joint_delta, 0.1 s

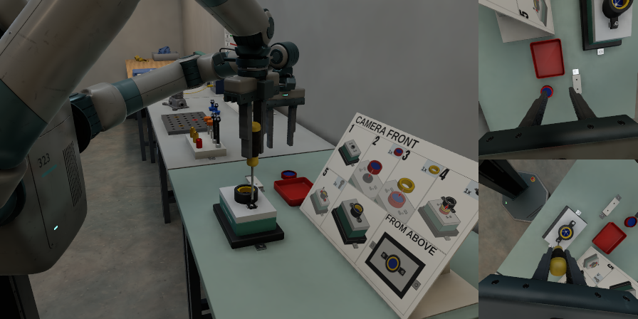R joints 142 -6 -124 89 -31 67 108, 508 111 223, 1 0 -100, 70 71 0, 29. L joints 103 55 -89 93 98 -101 -36, 614 395 139, 0 0 -100, -96 -26 0, 56. Torso joints 603. Base. Camera 449 -659 511, 3 93 -37, 100 -4 -1

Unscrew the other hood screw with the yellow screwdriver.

R440535578501407544218491 L500499500498500500499500 B500500500
